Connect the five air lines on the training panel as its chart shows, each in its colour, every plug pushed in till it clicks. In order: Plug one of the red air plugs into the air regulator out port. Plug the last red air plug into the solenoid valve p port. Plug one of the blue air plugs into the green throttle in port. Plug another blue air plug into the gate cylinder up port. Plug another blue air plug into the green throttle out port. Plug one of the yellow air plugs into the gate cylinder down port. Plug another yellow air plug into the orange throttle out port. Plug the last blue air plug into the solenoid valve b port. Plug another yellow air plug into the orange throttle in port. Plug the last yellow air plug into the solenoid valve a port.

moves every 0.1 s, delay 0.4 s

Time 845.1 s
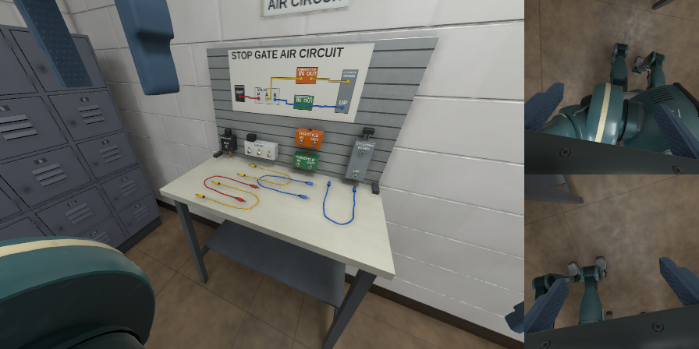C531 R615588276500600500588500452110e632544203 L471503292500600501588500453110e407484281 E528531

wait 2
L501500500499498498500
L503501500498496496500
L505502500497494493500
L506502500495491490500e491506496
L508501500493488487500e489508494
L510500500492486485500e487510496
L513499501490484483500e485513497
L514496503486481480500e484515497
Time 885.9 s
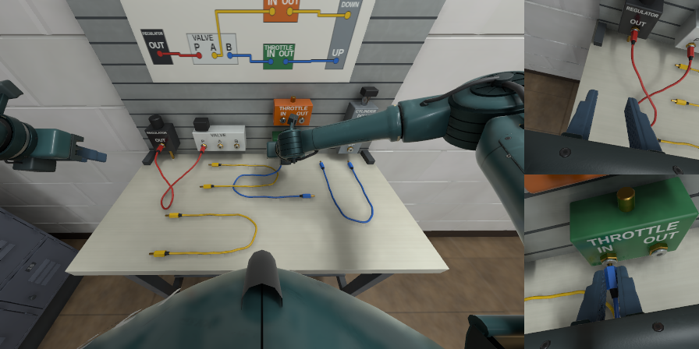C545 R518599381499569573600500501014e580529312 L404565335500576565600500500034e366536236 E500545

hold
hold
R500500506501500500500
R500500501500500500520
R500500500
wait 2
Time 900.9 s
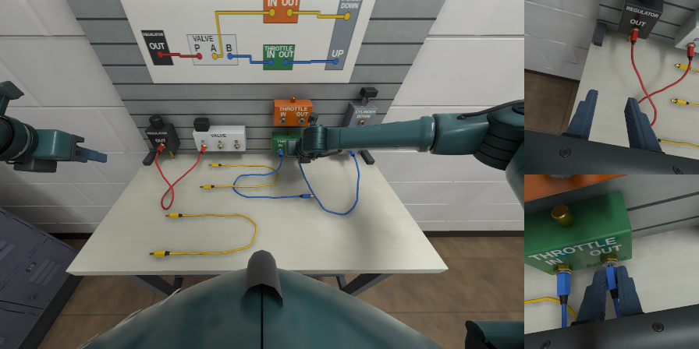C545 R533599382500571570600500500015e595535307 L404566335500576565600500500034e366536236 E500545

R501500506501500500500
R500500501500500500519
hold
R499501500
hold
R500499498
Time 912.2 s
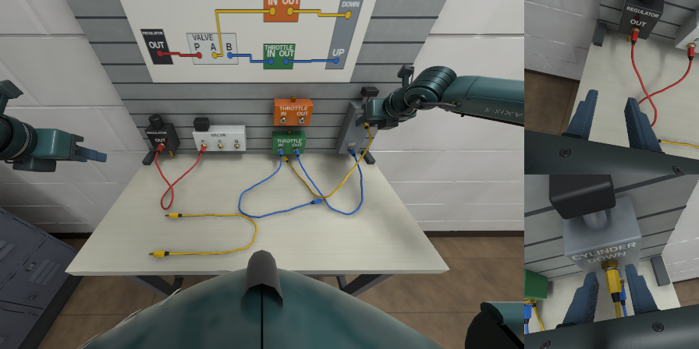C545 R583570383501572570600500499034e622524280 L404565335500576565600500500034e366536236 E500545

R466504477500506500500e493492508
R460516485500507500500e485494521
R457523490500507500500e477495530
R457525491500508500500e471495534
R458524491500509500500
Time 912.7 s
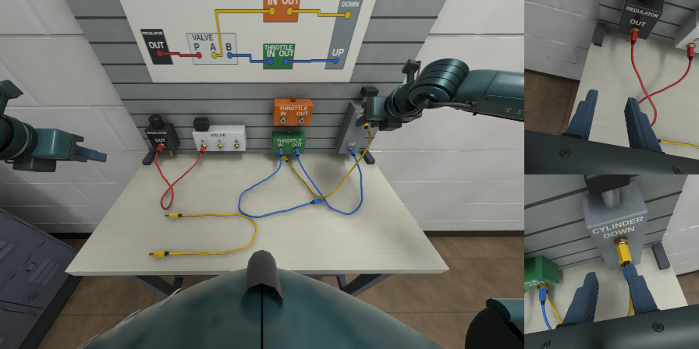C545 R576565372504571570600500494034e624522276 L404565335500576565600500500034e366537236 E500545

R458524492500509500500
R458524492501509500500
R458524492501509500500
R459525492500508500500
R461526493500507500500
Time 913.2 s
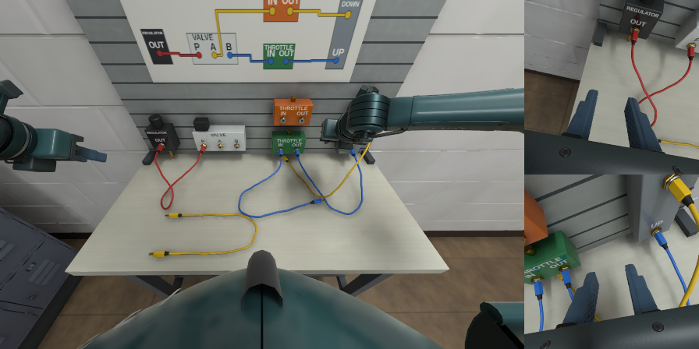C545 R553577366514571569598500479034e611519291 L404565335500576565600500500034e366536236 E500545

R468526495500505500500
R476526498500504500500
R487524501
R495521503500501500500
R499512502
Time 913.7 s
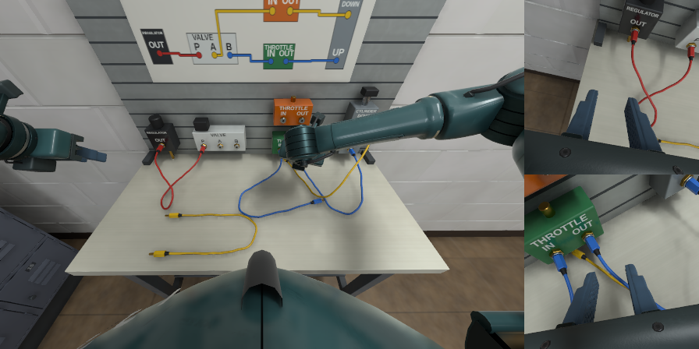C545 R531591362525571566594500465034e589525308 L404565335500576565600500500034e366536236 E500545

hold
hold
hold
hold
R502506506
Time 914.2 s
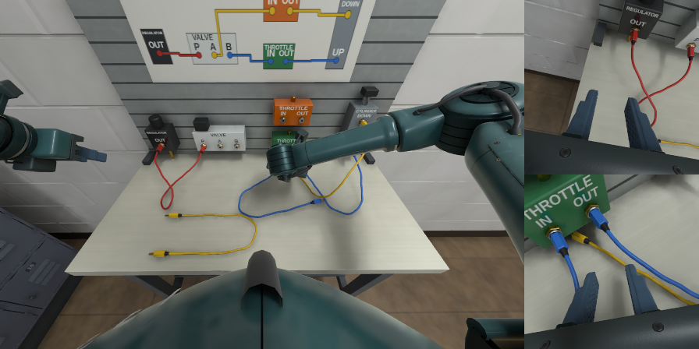C545 R526601363527571565592500462034e579532313 L404565335500576565600500500034e366536236 E500545

R505512511
R506516514
R507516515
R506516515
R506516515
R505512512
R503509509
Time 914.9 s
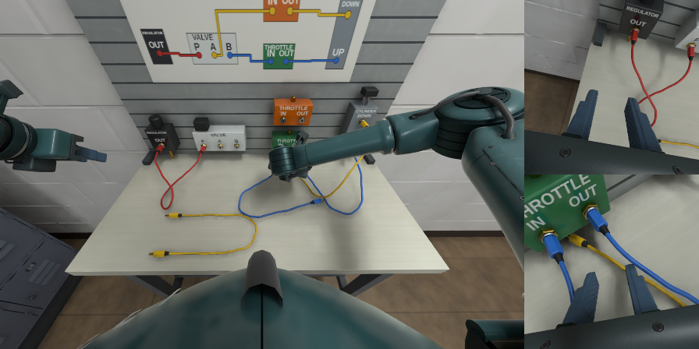C545 R528605366527571565592500462034e579534313 L404565335500576565600500500034e366536236 E500545

R502505504
hold
hold
R500501501500500500466
hold
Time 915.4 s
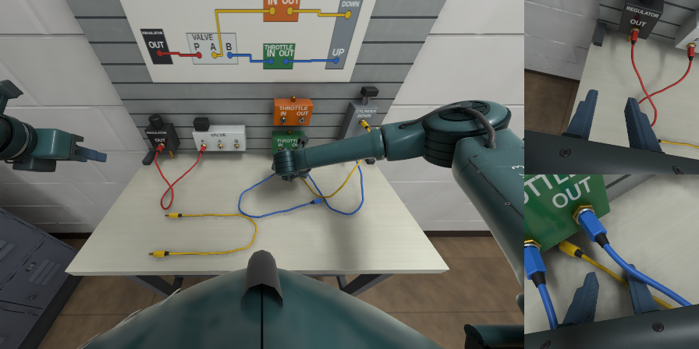C545 R531612373527571565592500462034e579539313 L404565335500576565600500500034e366536236 E500545

R501501500
hold
hold
R501501500
hold
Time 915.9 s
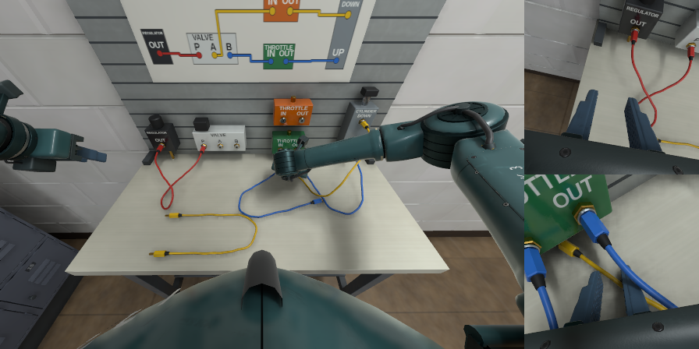C545 R530613374526571566593501462023e579539313 L404565335500576565600500500034e366536236 E500545

hold
hold
R498499490500498500500
R496497479500497500500
R495496472500496500500
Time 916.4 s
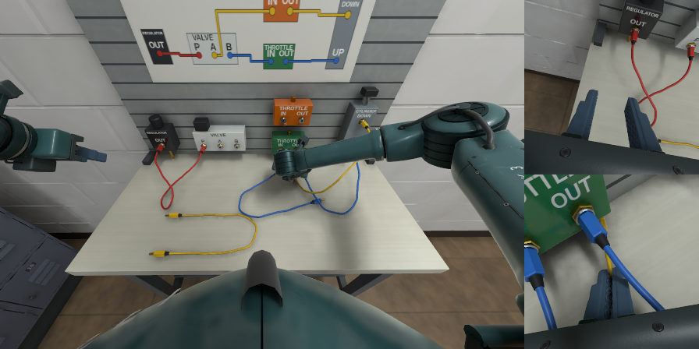C545 R531613374527571566592500462004e579539313 L404565335500576565600500500034e366536236 E500545

R495497471500495500500
R494500470500494500500
R494500470500494500500e502494499
R494500471500494500500e502495499
R494501472500494500500
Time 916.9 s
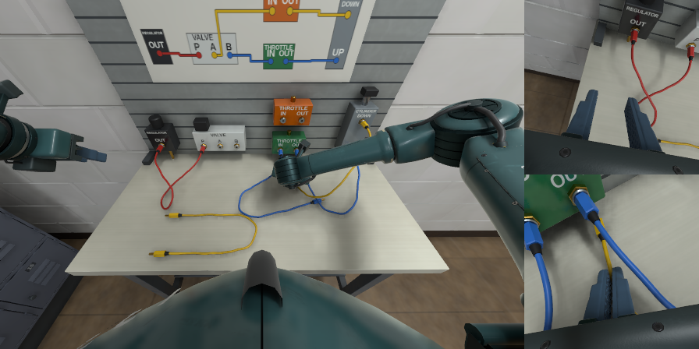C545 R529611365523571567594500467004e581537313 L404565335500576565600500500034e366536236 E500545

R496503477499496500500
R497503483499498500530
R498502491
hold
hold
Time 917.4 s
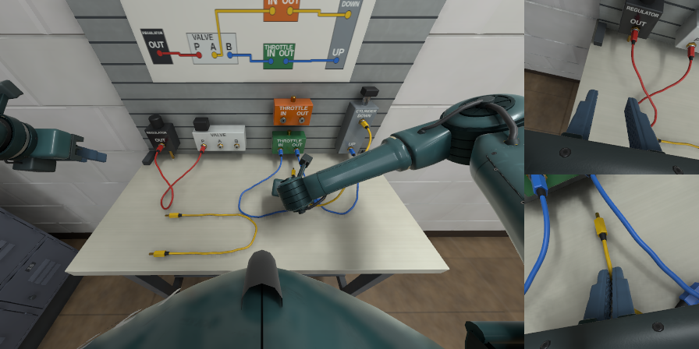C545 R526612349515570570597501478004e583536312 L404565335500576565600500500034e366536236 E500545

hold
hold
hold
hold
hold
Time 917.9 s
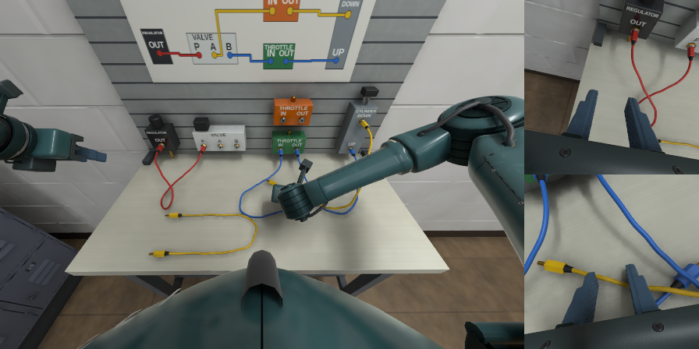C545 R525612346515571569598500479034e583536312 L404565335500576565600500500034e366536236 E500545

hold
hold
hold
hold
hold
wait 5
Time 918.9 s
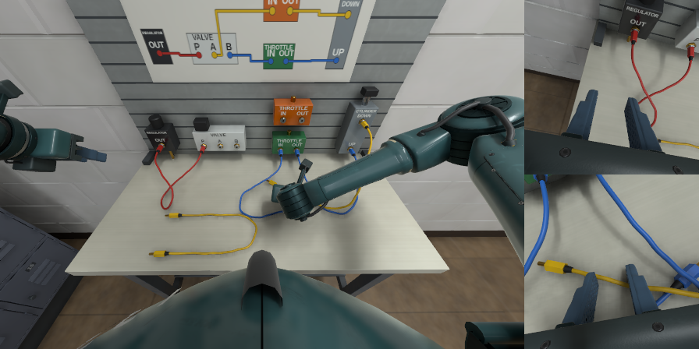C545 R525612346515571569598500479034e583536312 L404565335500576565600500500034e366536236 E500545

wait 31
R500499500
R500492500500498500500
R499483502500496500500
R497478507500494500500
R494479512500493500500
R492483518500492500500
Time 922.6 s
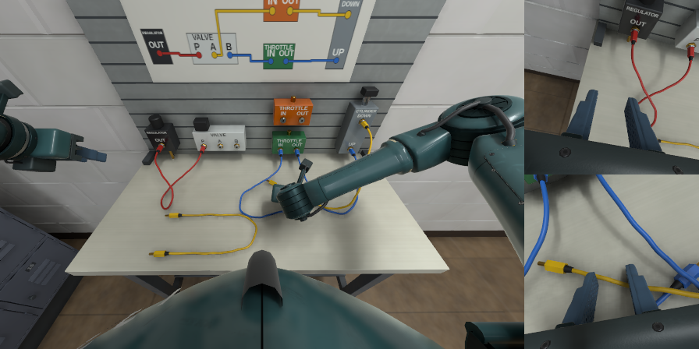C545 R525612346515571569598500479034e583536312 L404565335500576565600500500034e366536236 E500545

R492489521500493500500
R493492520500494500500
R494494516500496500500
R497496510
hold
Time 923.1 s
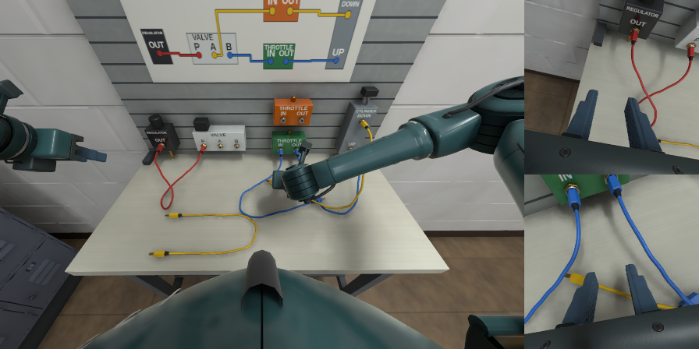C545 R523602352506571571600500491034e587529310 L404565335500576565600500500034e366536236 E500545

hold
hold
R497492497
R494486494500499500500
R492490494500493500500
R494499495500488500500
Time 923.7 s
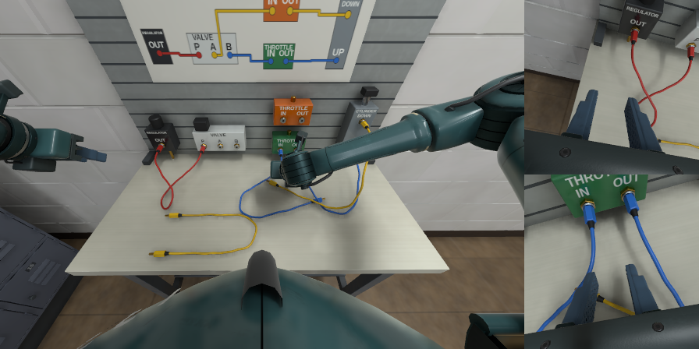C545 R521600358503571571600500496034e586527310 L404565335500576565600500500034e366536236 E500545

R496503496500485500500
R496503496500483500500
R497503497500482500500
R497502497500483501500
R497503497500483501500
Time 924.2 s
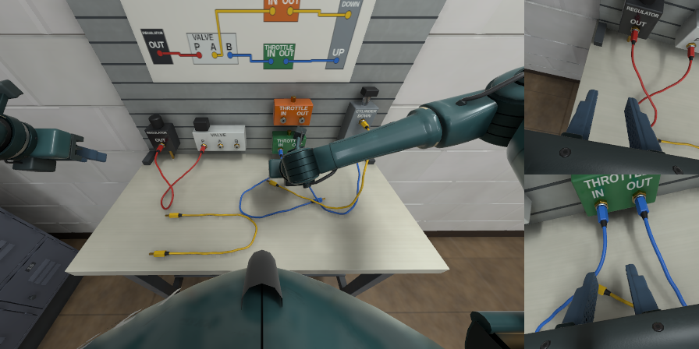C545 R518596356496571571600500505034e588525309 L404565335500576565600500500034e366536236 E500545

R497503497500484500500
R497503498500485500500
R497503498499488500500
R495505497499491500500e506508498
R494508497500495500500
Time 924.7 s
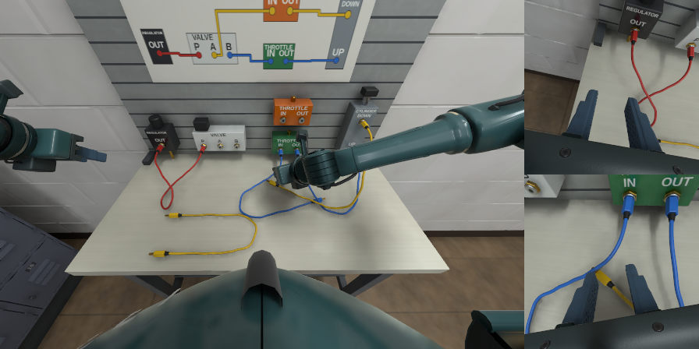C545 R516597354474570566593500536034e597525304 L404565335500576565600500500034e366536236 E500545

hold
R499502499
hold
hold
R500503503500497500500
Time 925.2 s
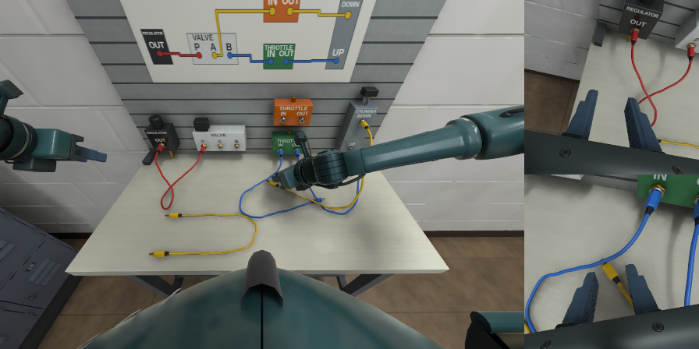C545 R514600353462571560584500554034e601528302 L404565335500576565600500500034e366536236 E500545

R500506506500493500500e505506498
R499509506500489500500e505510498
R497510505500487500500e505509498
R496511504500486500500e501507500
R495511504500486500500e497500502
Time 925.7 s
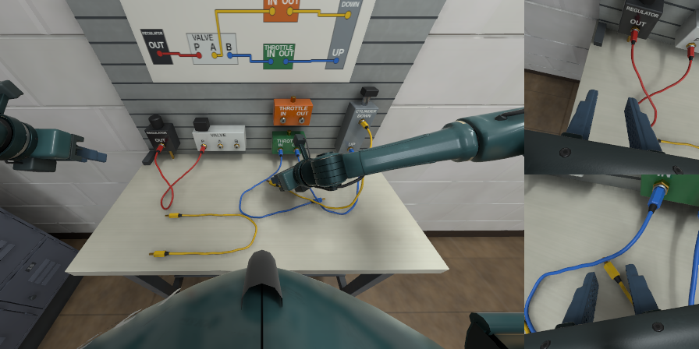C545 R514601353461570559583500555034e601528303 L404565335500576565600500500034e366536236 E500545

R495512504500489500500
R494513504500493501500
R494512504500496501500
R496511503
R497507501
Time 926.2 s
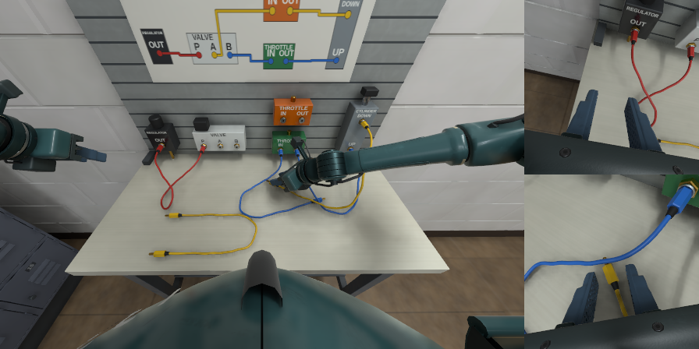C545 R512607356449571549568500573034e601532302 L404565335500576565600500500034e366536236 E500545

hold
hold
R500501501500500500466
hold
hold
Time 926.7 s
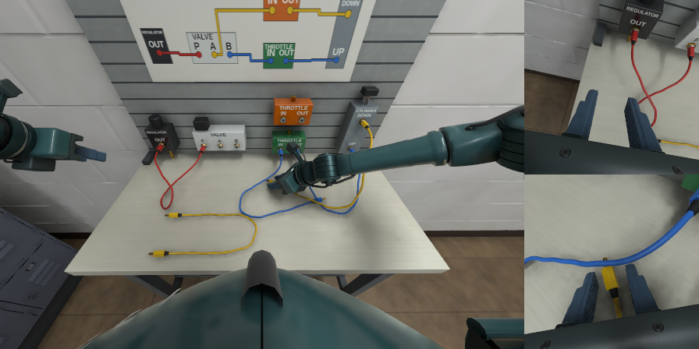C545 R510612357445570545563500578034e598534305 L404565335500576565600500500034e366537236 E500545

hold
hold
hold
hold
hold
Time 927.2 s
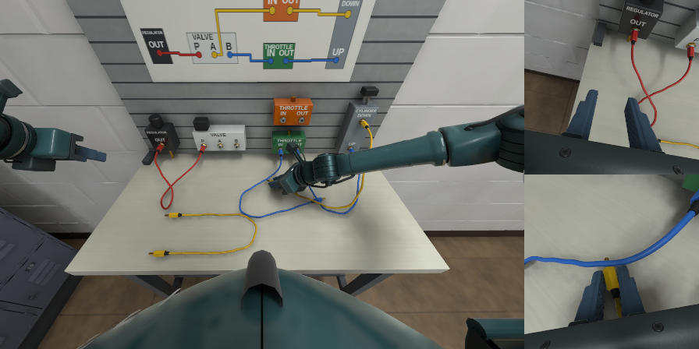C545 R510612357444570545563500578014e598534305 L404565335500576565600500500034e366537236 E500545

R509495495
R517489489500501499500
R521478485500503500500e526489481
R522471485500506500500e527492478
R518469490500511500500e523495480
R512471496500515500500
R508472501500517500500
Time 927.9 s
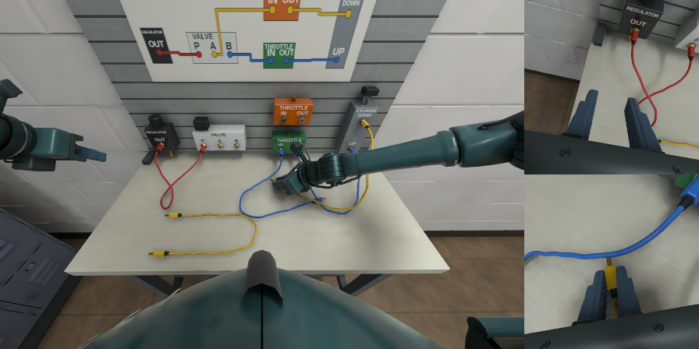C545 R513610355445570545563500577013e602532302 L404565335500576565600500500034e366536236 E500545

R507475503500518500500
R507477505500518500500
R507478506500517500500
R507479507500517500500
R508479508500518499500
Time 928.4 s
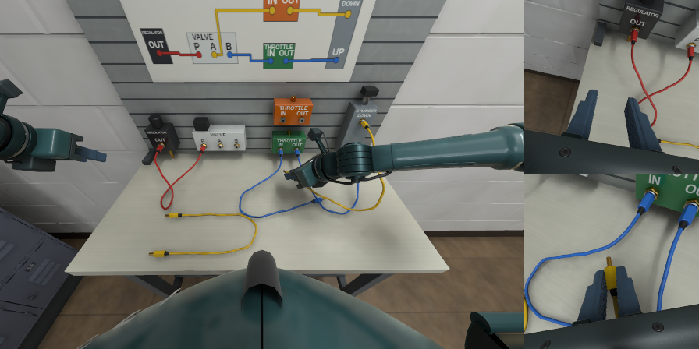C545 R522595351456570556579500562013e612529294 L404565335500576565600500500034e366536236 E500545

R507478510500518499500
R507479512500517500500e486484507
R508479515500517500500
R508480518500516500500
R506484523500513500500
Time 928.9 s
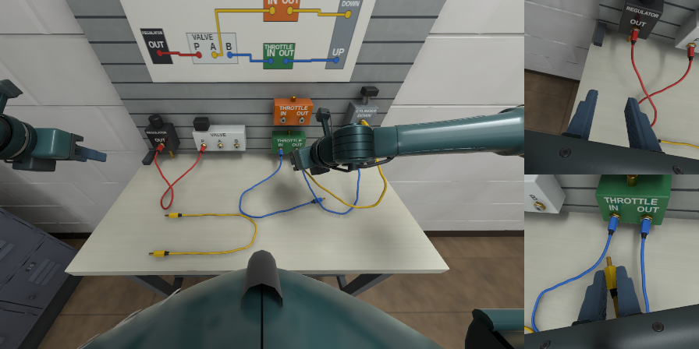C545 R526583354476570567594500533013e609525295 L404565335500576565600500500034e366536236 E500545

R504490527500510499500
R502495525
R501499520
R501500511
hold
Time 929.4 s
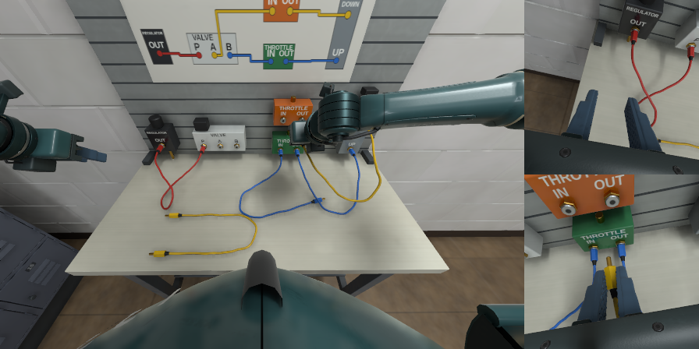C545 R530572363497571571600500504013e602518299 L404565335500576565600500500034e366536236 E500545

R499500500
hold
hold
hold
hold
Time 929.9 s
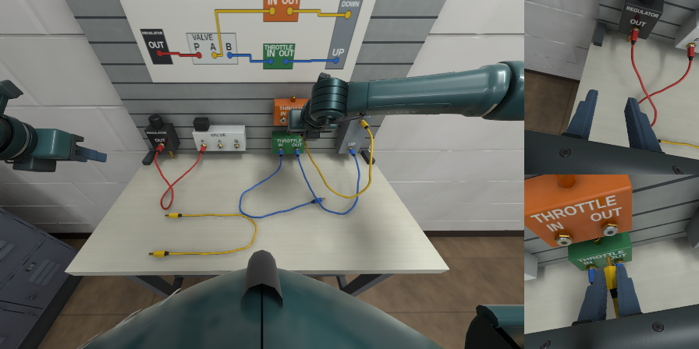C545 R531571371500571571600500500013e598519301 L404565335500576565600500500034e366536236 E500545

R503497504
R505494508499500501500
R506493510
R505495510
R503497509500501500500
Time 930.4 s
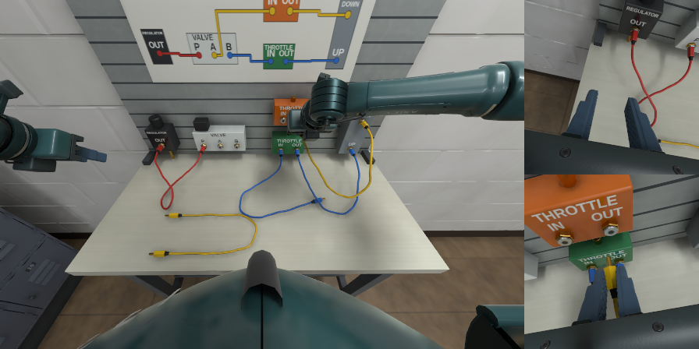C545 R531571371500571571600500500013e598519302 L404565335500576565600500500034e366536236 E500545

R501499507
R500500507
R500500507
R500500508
R500500509
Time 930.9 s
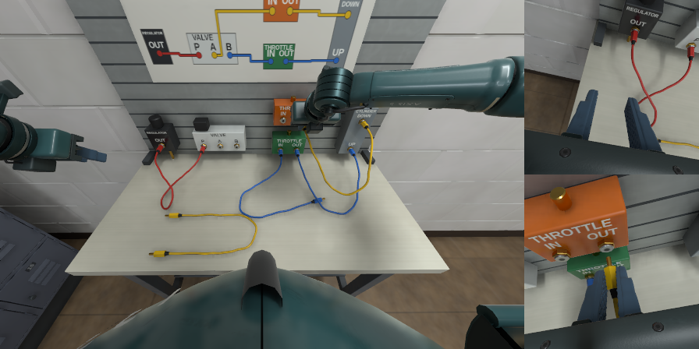C545 R533569376500572570600501500013e598518301 L404565335500576565600500500034e366536236 E500545

R500501510
R501501512
R501501513
R501501515
hold
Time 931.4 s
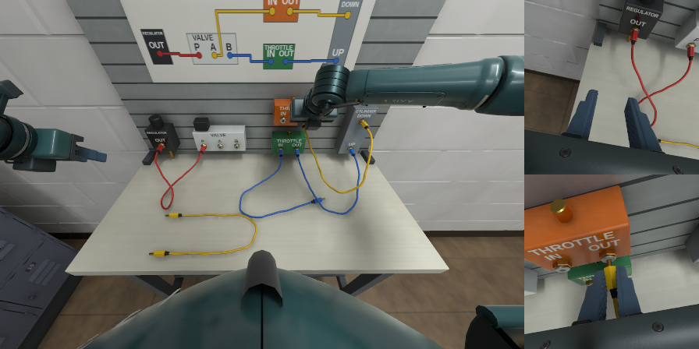C545 R533569380500572570600501499013e597519303 L404565335500576565600500500034e366537236 E500545

R501500511
hold
hold
R500500506501500500500
R500501501500500500521
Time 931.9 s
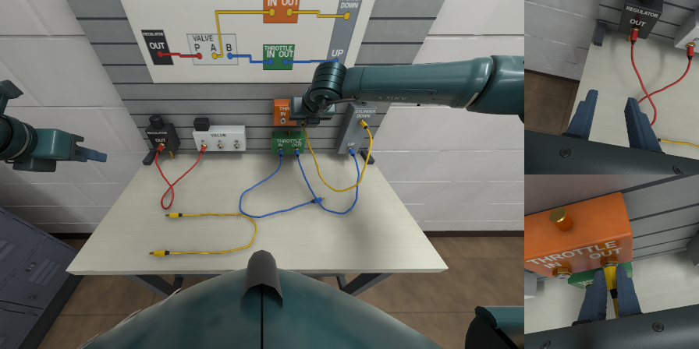C544 R533569382500573568600501499013e595519304 L404565336500576565600500500034e366537236 E500545

R500501500
hold
hold
R500498498
R500492490
R499485480500502501500
